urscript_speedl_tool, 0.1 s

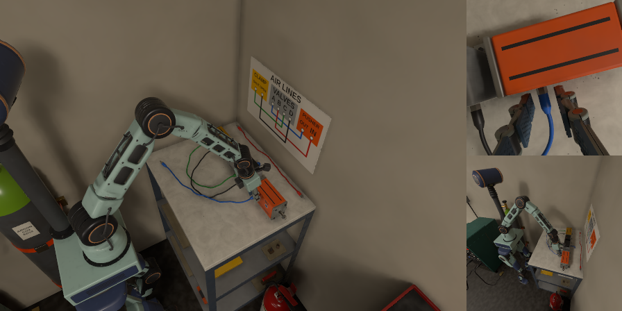R 110 1021 750, 22 97 13, 52 0 -86, 32. Base. Camera 1947, 2 72 69, 100 -2 0

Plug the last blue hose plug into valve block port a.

speedl(in_tool([-0.007, 0.000, -0.013, 0.00, 0.00, 0.00]), a=5)
rq_move(196)
set_base([0.000, 0.000, 0.00])
